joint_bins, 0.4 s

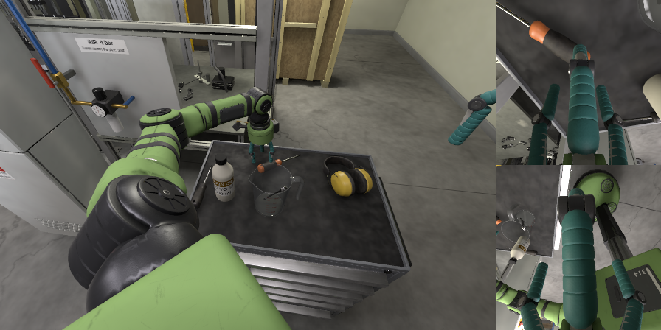R joints 117 7 -74 76 -67 114 -102, 413 17 471, 0 0 -100, 0 -100 0, 102. L joints 42 66 -45 75 75 -80 -37, 479 486 84, 9 -4 -100, -63 -77 -3, 58. Torso joints 935. Camera 98 64 643, 41 55 -73, 80 -60 0

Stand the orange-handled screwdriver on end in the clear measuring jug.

128 128 128 128 128 128 128 255 127 126 127 126 126 130 127 144 128
